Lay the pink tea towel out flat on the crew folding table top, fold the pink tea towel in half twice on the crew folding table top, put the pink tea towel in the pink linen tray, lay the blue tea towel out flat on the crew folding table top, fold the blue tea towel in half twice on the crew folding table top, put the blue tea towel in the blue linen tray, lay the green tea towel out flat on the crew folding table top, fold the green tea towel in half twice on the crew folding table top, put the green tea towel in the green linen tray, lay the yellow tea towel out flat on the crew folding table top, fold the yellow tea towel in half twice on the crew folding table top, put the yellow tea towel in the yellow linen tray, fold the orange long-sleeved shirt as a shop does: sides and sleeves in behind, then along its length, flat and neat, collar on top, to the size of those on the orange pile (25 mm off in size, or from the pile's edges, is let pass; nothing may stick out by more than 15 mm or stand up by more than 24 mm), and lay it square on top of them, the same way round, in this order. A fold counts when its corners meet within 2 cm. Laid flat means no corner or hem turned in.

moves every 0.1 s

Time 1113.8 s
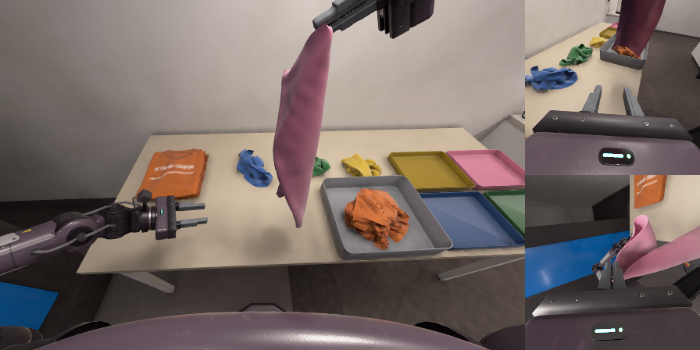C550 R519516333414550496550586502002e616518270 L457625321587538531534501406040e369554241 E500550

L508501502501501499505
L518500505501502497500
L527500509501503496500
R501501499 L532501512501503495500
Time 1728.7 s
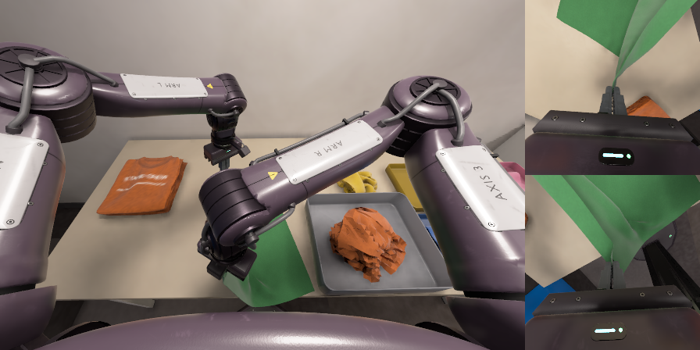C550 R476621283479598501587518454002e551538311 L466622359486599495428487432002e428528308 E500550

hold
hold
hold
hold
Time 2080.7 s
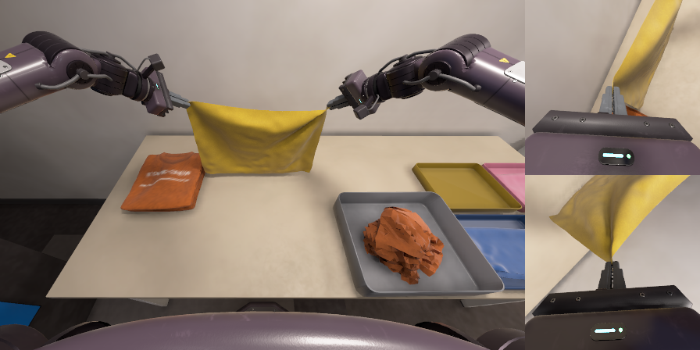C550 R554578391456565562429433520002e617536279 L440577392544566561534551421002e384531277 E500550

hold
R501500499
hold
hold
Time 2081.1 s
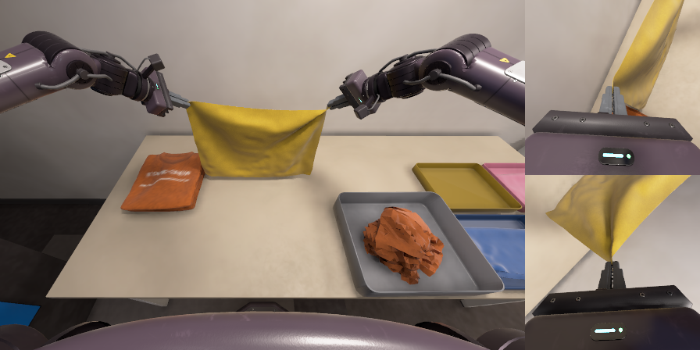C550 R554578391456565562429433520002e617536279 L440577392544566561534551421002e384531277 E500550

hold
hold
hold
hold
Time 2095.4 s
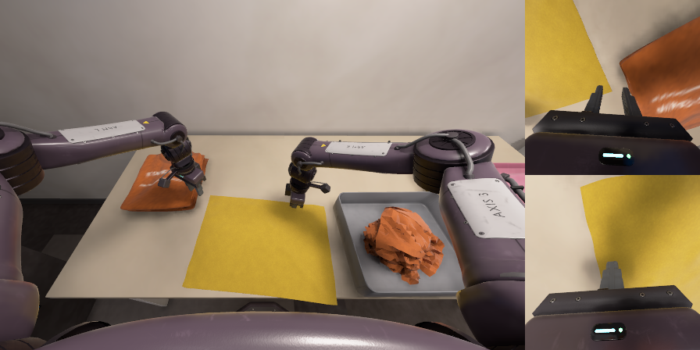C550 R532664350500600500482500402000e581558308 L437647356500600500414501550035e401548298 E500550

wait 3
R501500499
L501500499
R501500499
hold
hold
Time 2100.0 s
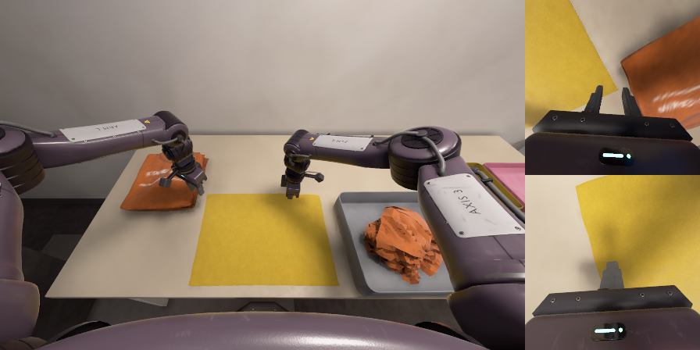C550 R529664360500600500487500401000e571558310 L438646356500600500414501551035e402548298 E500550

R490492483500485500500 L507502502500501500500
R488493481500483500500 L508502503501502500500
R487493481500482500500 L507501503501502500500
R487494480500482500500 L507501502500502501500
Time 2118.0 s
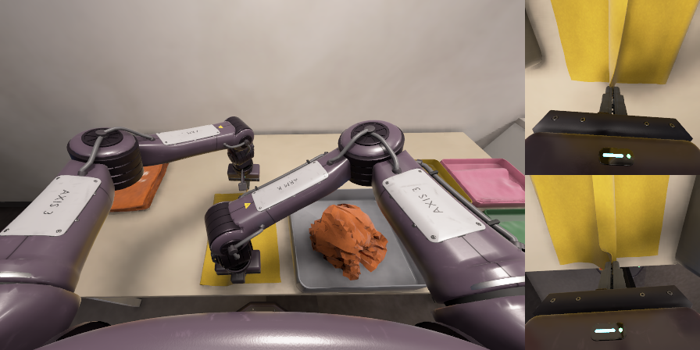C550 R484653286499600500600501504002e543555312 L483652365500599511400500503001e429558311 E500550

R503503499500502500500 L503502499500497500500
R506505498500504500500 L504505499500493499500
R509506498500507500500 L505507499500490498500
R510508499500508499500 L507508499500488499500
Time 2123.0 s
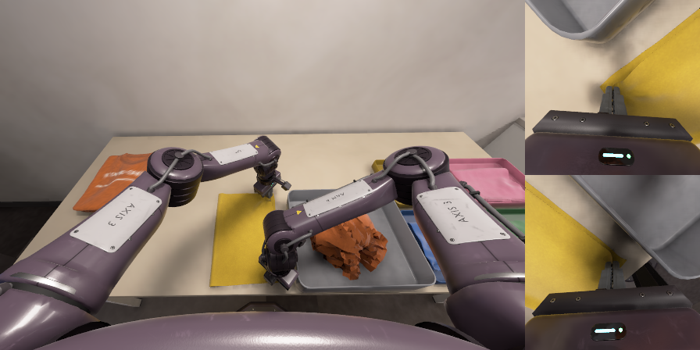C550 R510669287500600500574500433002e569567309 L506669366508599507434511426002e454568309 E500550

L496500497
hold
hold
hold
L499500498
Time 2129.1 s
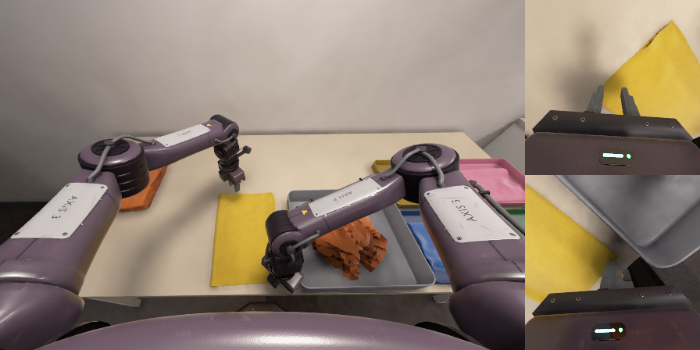C550 R512663285500600500574500433000e571565309 L469657368500600500567500426037e429564310 E500550

R497484500e510485500 L494501498500493500500
R498491500e510488500 L496501498500496500500
R498497500
R499499500
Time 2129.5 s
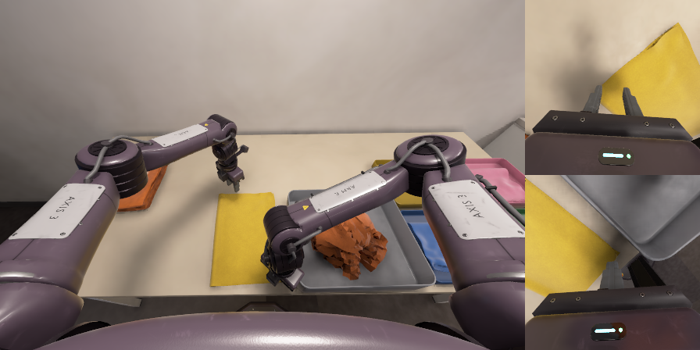C550 R512659285500600500574500433000e571561309 L468657368500600500571500430038e428564310 E500550

R499500499
hold
B500501500
B497510500
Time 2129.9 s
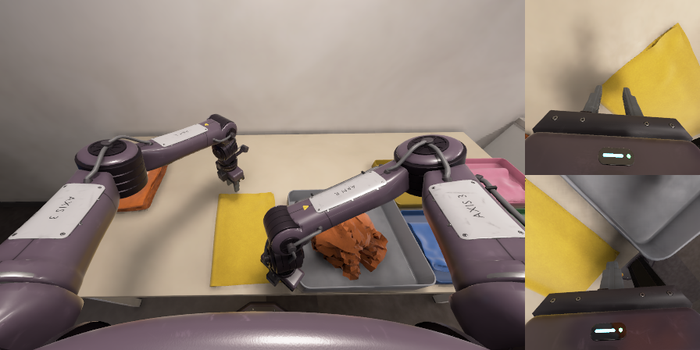C550 R511659285500600500574500433000e571561309 L468657368500600500571500429038e428564310 E500550

B493523501
B490534501
B490535501
B492526501
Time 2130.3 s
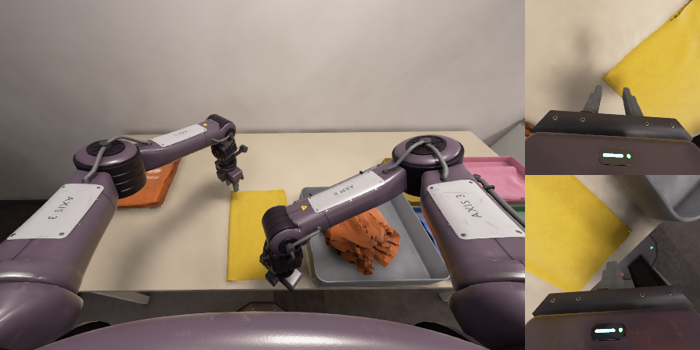C550 R512659286501600500574500433000e574561311 L468657369500600500571500430038e431564311 E500550

hold
hold
hold
hold
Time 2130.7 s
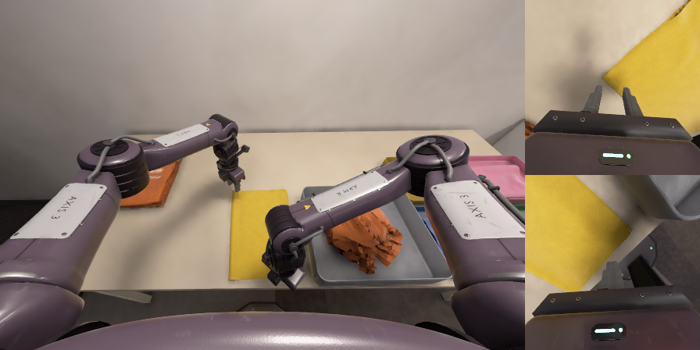C550 R512659285500600500574500433000e571561309 L468657368499600500571500429038e427564310 E500550

hold
hold
hold
hold
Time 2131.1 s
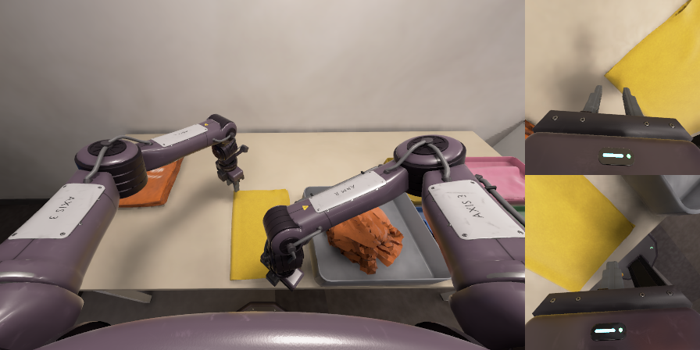C550 R512659285501600500574500433000e571561309 L468657368500600500571500429038e428564310 E500550

hold
hold
R498500502500502500500
R499500507500505500500
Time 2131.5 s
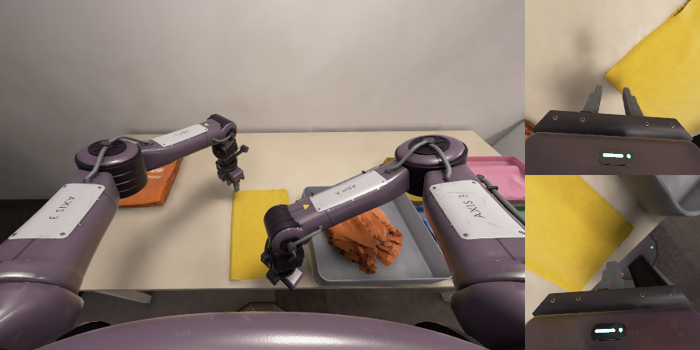C550 R512659286500600500573500431000e571561309 L468657368500600500571500429038e428564310 E500550

R500499515500509500500
R501497522500513500500
R501496526500516500500
R501497528500517500500
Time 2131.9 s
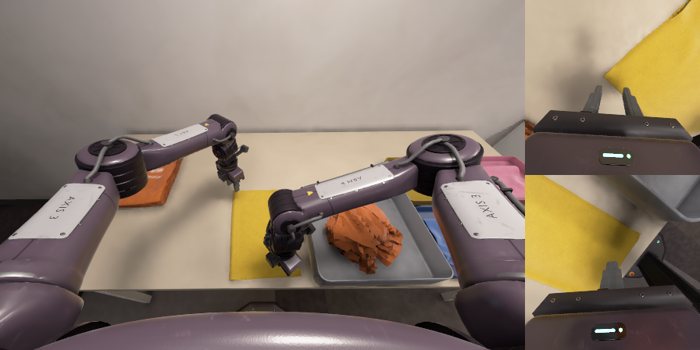C550 R512657296500600500557500418000e575560308 L468657368500600500571500429038e428564310 E500550

R501497528500517500500
R501497527500517500500
R503497528500517500500
R504498529500517500500
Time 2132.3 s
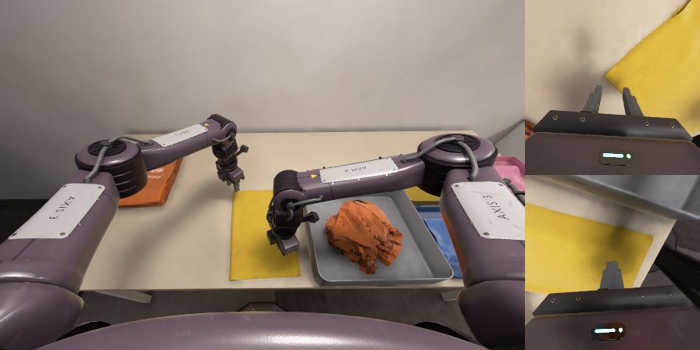C550 R514656309500600500534500406000e578559307 L468657368500600500571500429038e428564310 E500550

R503499531501517500500e509494497
R503500532501517499500
R502500532500517500500
R501500532500517500500
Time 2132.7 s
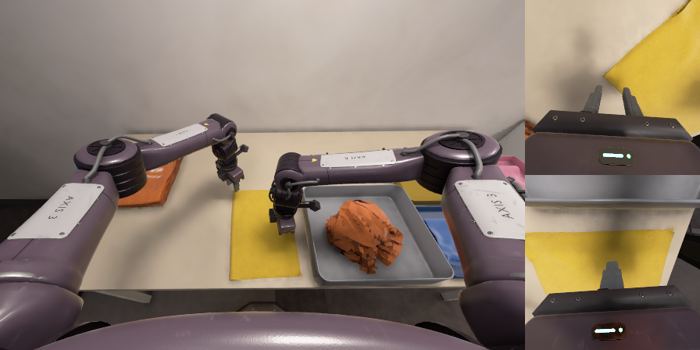C550 R516655323500600500508500400000e579557308 L468656368500600500571500430038e428564310 E500550

R502501531500517500500
R503501531500517500500
R504501531501517500500
R503501532501517500500
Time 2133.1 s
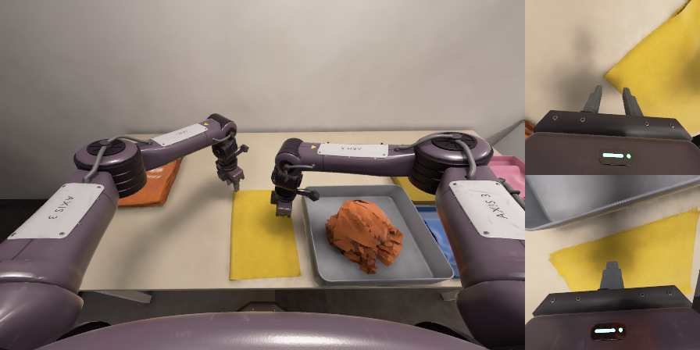C550 R517655338500600500482500402000e576558308 L468656368500600500571500429038e428564310 E500550

R503501532500517500500
R503501531500517500514
R502503531500517500513e491500502 L499502500
R502505531501517499527 L499502502
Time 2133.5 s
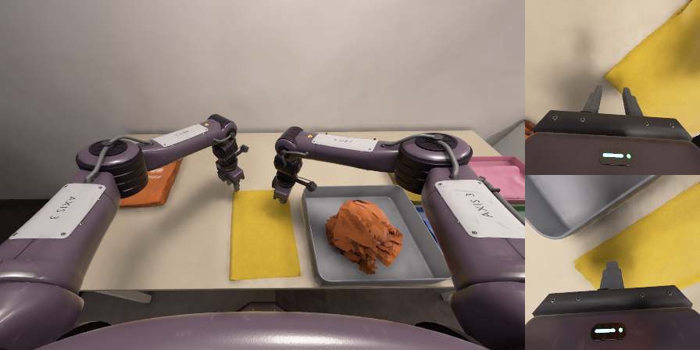C550 R519656350500600499460499408000e571560309 L468657368500600500571500429038e428564310 E500550

R504506531501517499500 L499503503
R505506531500517500540 L499504502
R504505531501517500535 L499503502
R503505529501515500525 L499503502
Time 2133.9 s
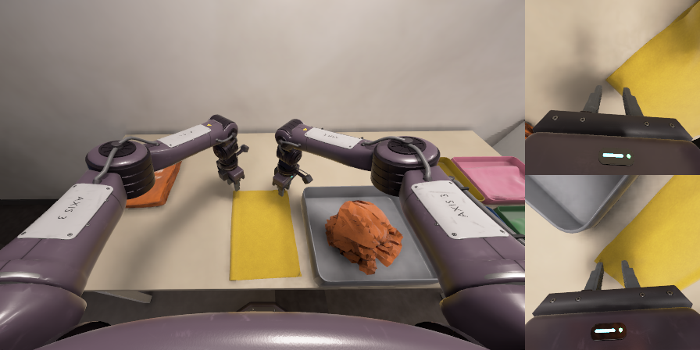C550 R521659366500600500435500424040e561563311 L468658371500600500571500429038e431565310 E500550

R502504520501510500500 L499503501
R501502511501506500500
R501500505
R500500501500501500500 L499500498
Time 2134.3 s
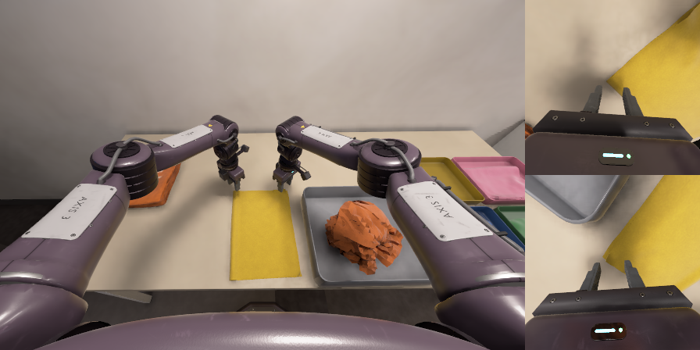C550 R522660370500600500429500429044e555564311 L468659371500600500571500429038e433565310 E500550

hold
hold
R499502500 L499503498
R499505501500499500500 L499506498
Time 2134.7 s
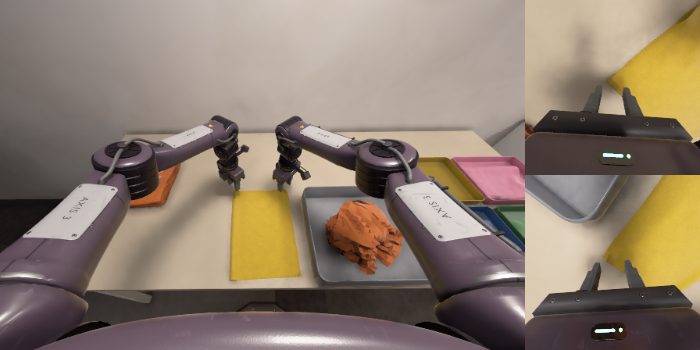C550 R522660371500600500429500429044e554565311 L468660371500600500571500429038e433565310 E500550

R499511501499499501500 L498511497500499500500
R500516501498498501500 L498516496500498500500
R501518500498498501500 L497519496500498499500
R500517501499499502500e483512496 L497519497
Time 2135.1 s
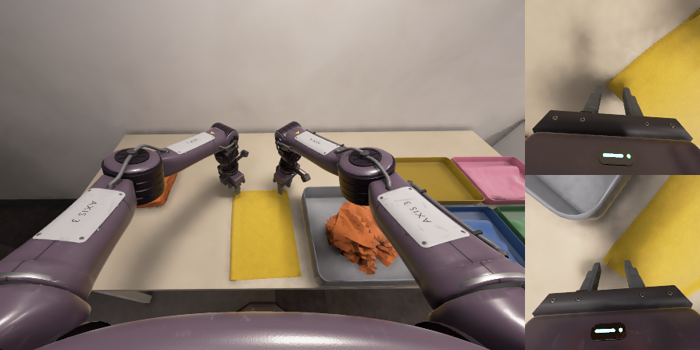C550 R522666372498600497431497428044e546569309 L468666371500600499572499431038e435569309 E500550

R500515500499499501500e485511496 L498515498500499500500
R500511500500499500500e488509496 L499511497
R500508499 L498508498
R499506498 L498507497
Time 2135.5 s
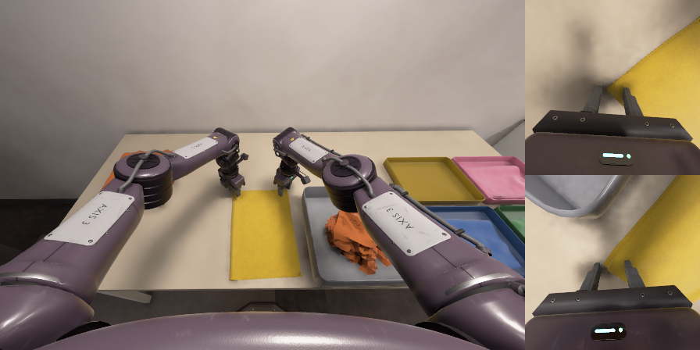C550 R523671372497600496432495427044e540572308 L468671371500600499573499432037e439572309 E500550

R499505498 L498505497
R499503498 L498503497
L498504497
hold
hold
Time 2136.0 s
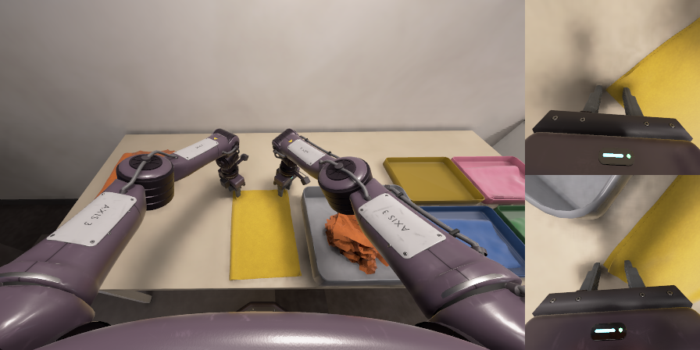C550 R522672373497600497432496427043e538573308 L468671371501600500573499432038e439572309 E500550

R499503498500500500493 L498504497500500500495
hold
hold
hold
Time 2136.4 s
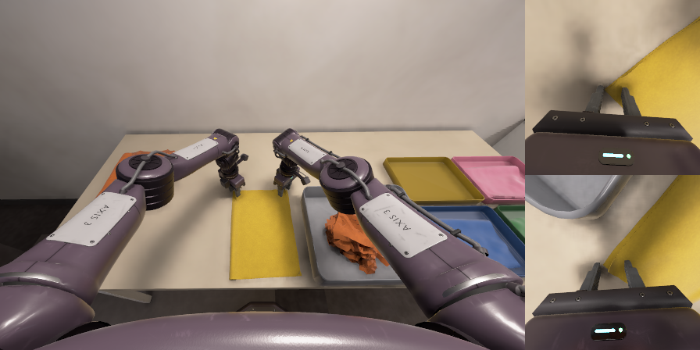C550 R522672373497600497432495427043e539573308 L468671371501600499573499432033e439572309 E500550

hold
hold
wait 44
R499503499500500499493 L498503497500500501493
R499503498 L499503496
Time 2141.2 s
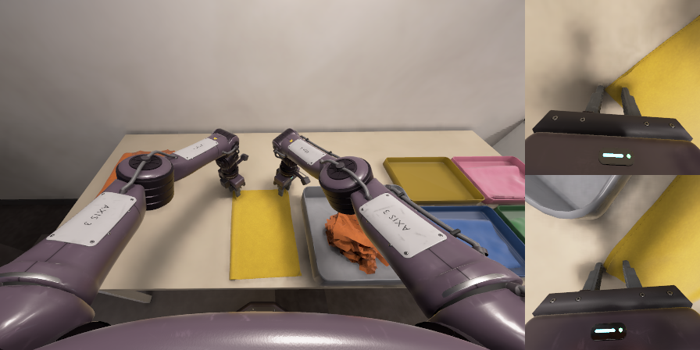C550 R522672373497600497432495427037e538573308 L468671371501600499573499432033e439572309 E500550

R498503497500500500490 L499503496500500501490
R498503497500500500500 L500504495
R499503498500500499490 L500504495500500500490
R498504498500500499490 L498504496501500500492
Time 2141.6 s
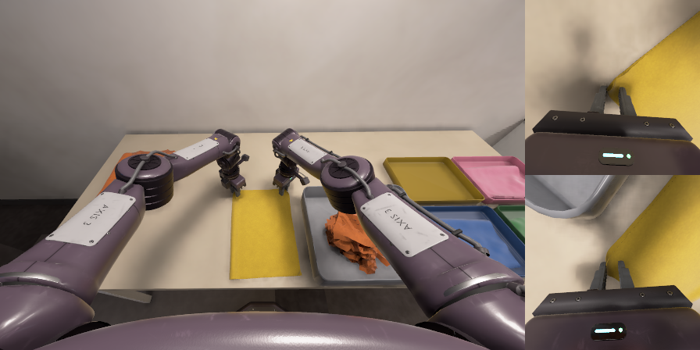C550 R521671372496600496432495427017e539573308 L469671371501600499573499432022e439572309 E500550

R499504498501500499494 L499504496500500500490
R499504497 L498504496500500501495
R499504497500500500491 L498504496500500501493
R498504496 L498503496500500501497
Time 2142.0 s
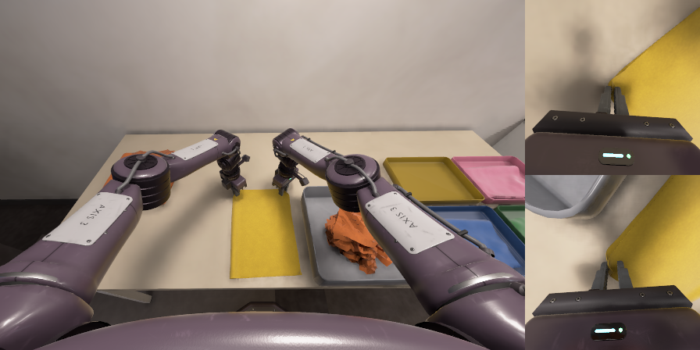C550 R521671372496600497432495427017e541572308 L469671370501600500573499432004e437572309 E500550

R498504496500500499492 L498503496500500501495
R499504497500500499495
R499504496 L499503496
R498504495 L500503495
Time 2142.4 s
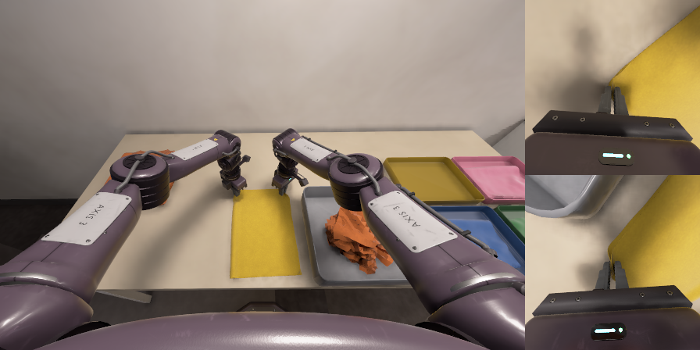C550 R521671371497600497432496427009e543572309 L470671369500600500573500431002e437572309 E500550

hold
hold
hold
hold
R499504497499500500490
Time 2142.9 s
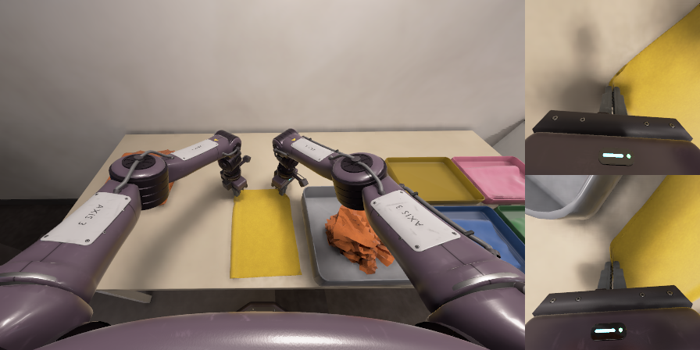C550 R520671370497600497432496427003e544571309 L470671369500600500573500432002e437572309 E500550

hold
hold
hold
R499503497
R499502497 L498501496
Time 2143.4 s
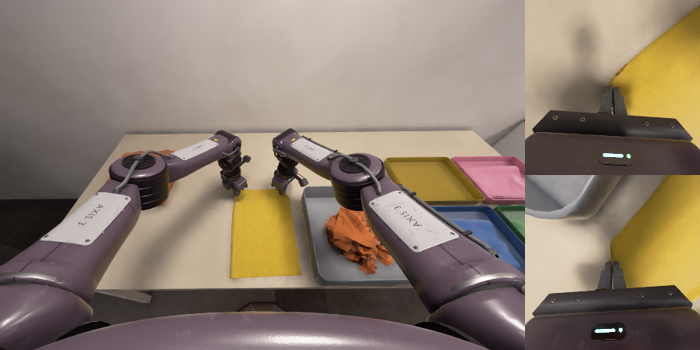C550 R520671370497600496432495427003e544571309 L470671369500600500573500432002e437572309 E500550

R499500497 L499499496
R499498497 L499497498
R499497498 L499496498
R500497499
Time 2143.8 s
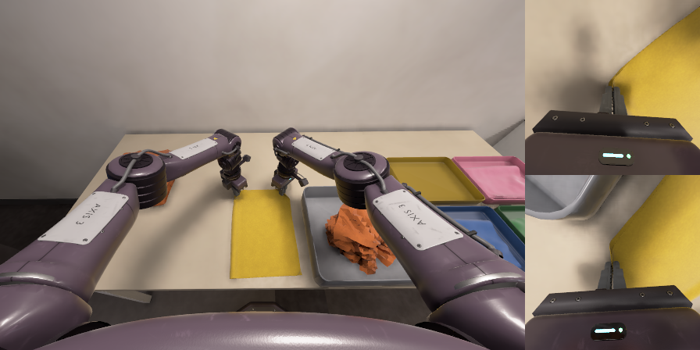C550 R520670369497600496432495427003e545571309 L470670368500600500573500431002e436571309 E500550

hold
L498500498
R499500498
hold
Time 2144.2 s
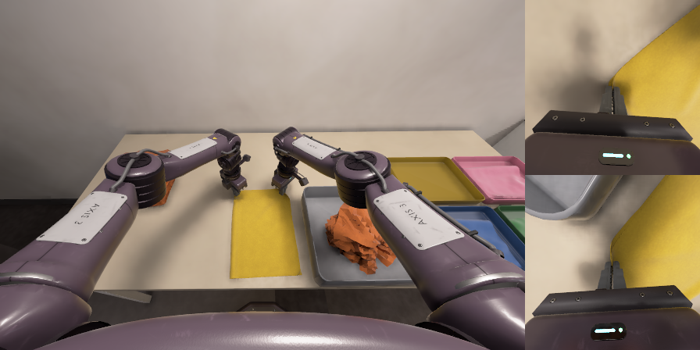C550 R520670369497600496432495427003e546570309 L470670368500600500573500432002e435571309 E500550

hold
R500500498501500500500 L499499498500501499500
R500498498502499501500 L499497498501502498500
R500496497503498502500 L499495497502504497500
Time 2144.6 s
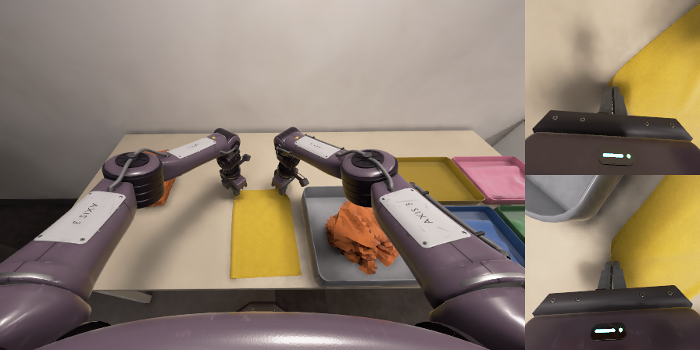C550 R520670369496600497432495427003e550570309 L470669368501600500572499431002e434571309 E500550

R499493496504497503500 L499493496503506495500
R499490495505496504500 L498492495504508494500
R500488493505495506500 L498491493504509493500
R500489491505494507500 L499490490504509493500
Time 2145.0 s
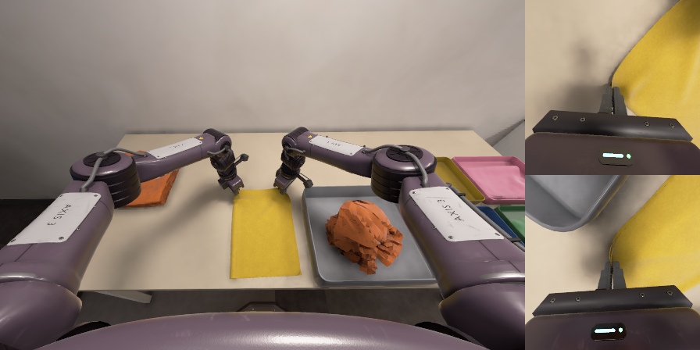C550 R521665367490599504437497422003e565567309 L470665367510599505563498423002e421569307 E500550

R501489489505492508500e543491491 L499489488505509492500
R501488488506491508500 L499488488506509491500
R500487487506491508500 L499487487506509491500
R500488487505491508500 L499487486505509492500
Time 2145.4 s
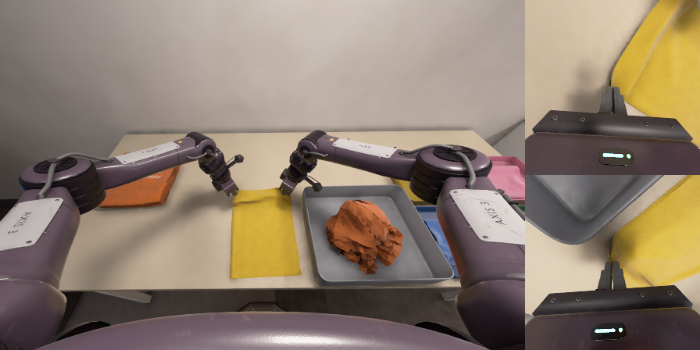C550 R521660363477597511448497415003e582563305 L470660362523597511552498415002e406567301 E500550

R500488488506491508500 L500488486505509492500e480493490
R501487486507491507500 L500488484506509492500
R501487482507491506500 L499487481508509493500
R501487479508491505500 L499487477508509495500
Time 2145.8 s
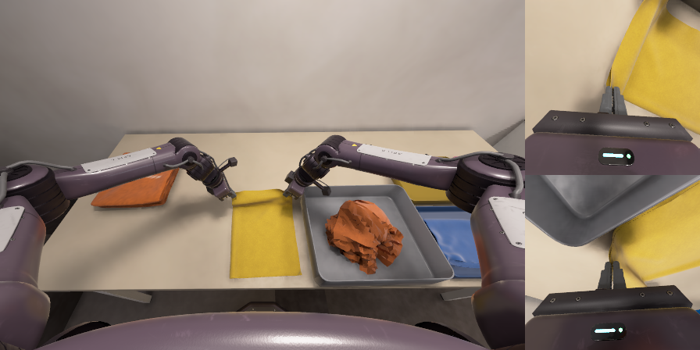C550 R522654358467593515459500409003e595562298 L470654356533593515541500409002e394565294 E500550

R501487476509491504500 L500487475509509496500
R501487476509491504500 L500487475509509496500
R501487476508491504500 L500487475509510496500
R500486476509490504500 L500487475509510496500
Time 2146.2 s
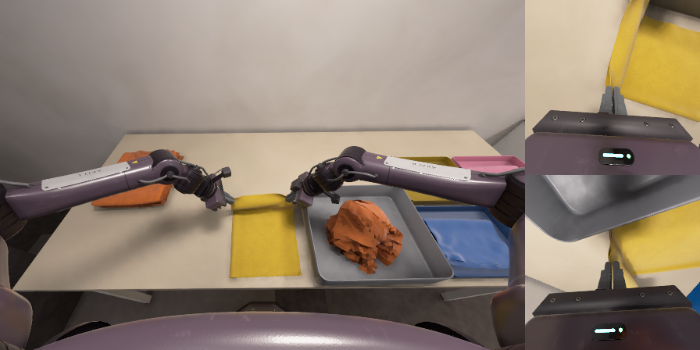C550 R523647347457587523473511405003e606560289 L471647345543587523527512404002e383564284 E500550

R499486476509490503500e524492473 L500488475509509496500
R499487476509491503500 L500488474509509496500
R499488476509491503500 L500489474509509496500
R500492477508491502500 L500493476508509498500
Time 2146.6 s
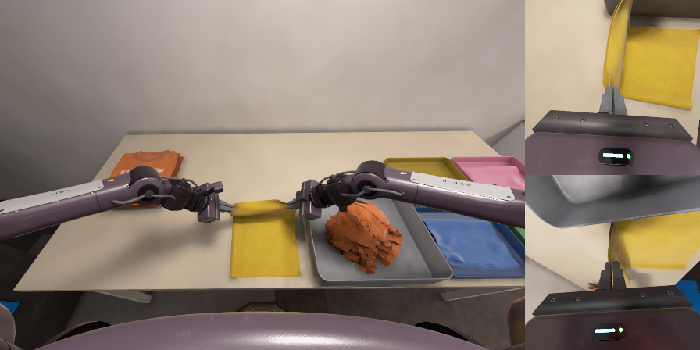C550 R523643338450582527484522404003e615559279 L471643335550582528516523404002e375562273 E500550

R500495480508490500500 L500496478507509500500
R500501482507490497500 L500501482507509503500
R499506485506491495500 L500505485506508505500
R499509486506491493500 L500508486506507507500
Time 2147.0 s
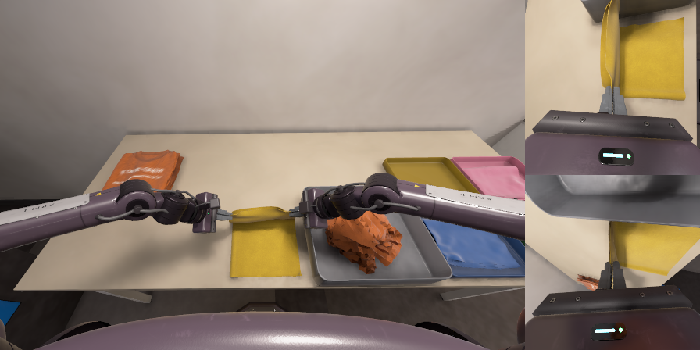C550 R523642329448580529500534406003e618559274 L472642326552580530501534406002e373562268 E500550

R499509486506490492500 L500509485506507508500
R499508485506490492500 L501509484506508508500
R499508485506491493500 L501509484506508507500
R499509486507491493500 L501508484506508507500
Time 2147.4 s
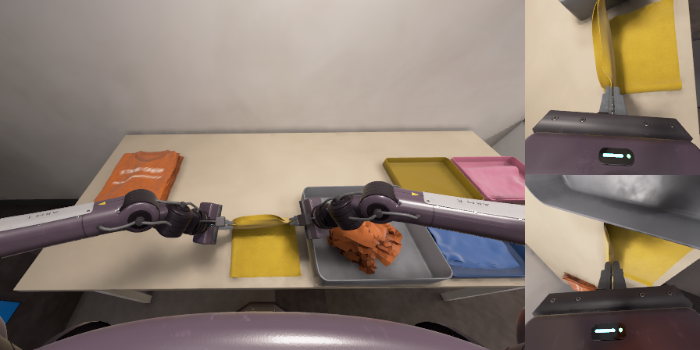C550 R523645324452583529516541410003e618560274 L473645321546583532488541410002e373563268 E500550

R499509486507490492500 L500509485506507508500
R499508486506490492500 L500509485506507508500e507503515
R498508486506491493500e503497496 L500509485505508507500
R498508486506491493500e503497496 L500509486505508507500
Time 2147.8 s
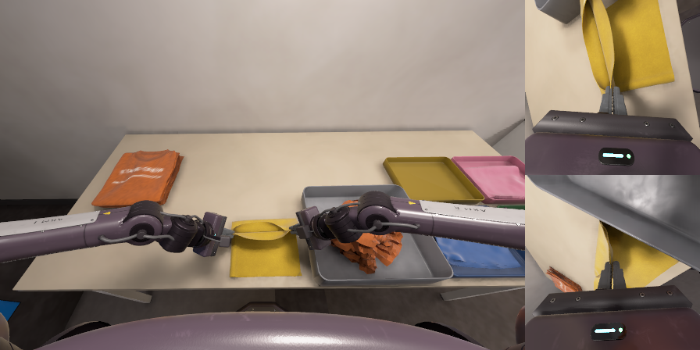C550 R523648317457585531535547419003e617559275 L473647314540585534471547417002e374563270 E500550

R498508486505491492500 L500510485504507508500
R499511485502492491500 L500511484502507509500
R499512485501493490500 L500513485501507509500
R499513486500494489500 L499515486499506510500
